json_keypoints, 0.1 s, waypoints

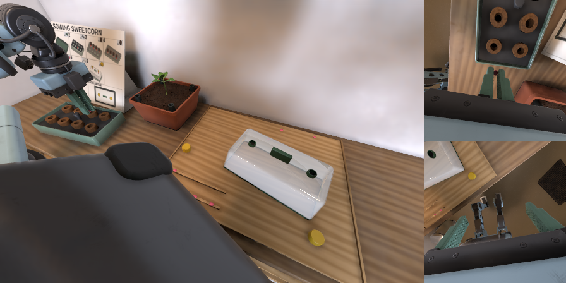R 339 -136 271, 0 0 -100, 0 -100 0, 110. L 193 610 124, 0 0 -100, 90 44 0, 8. Base. Head 46 48. Camera 195 57 407, 47 48 -74, 72 -70 0
{"right": {"points": [338.9, -136.5, 391.1, 339.0, -71.5, 271.1, 339.0, -201.5, 271.1]}, "left": {"points": [193.3, 610.1, 243.7, 206.2, 616.3, 123.7, 180.8, 603.8, 123.7]}, "base": [0.0, 0.0, 0.000], "head": [0.798, 0.831]}

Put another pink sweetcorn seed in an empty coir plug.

{"right": {"points": [339.0, -136.5, 391.0, 339.1, -71.6, 270.9, 339.0, -201.6, 271.0]}, "left": {"points": [142.6, 687.0, 243.7, 155.6, 693.2, 123.7, 130.4, 681.1, 123.6]}, "base": [0.4, -0.3, 0.000], "head": [0.798, 0.825]}
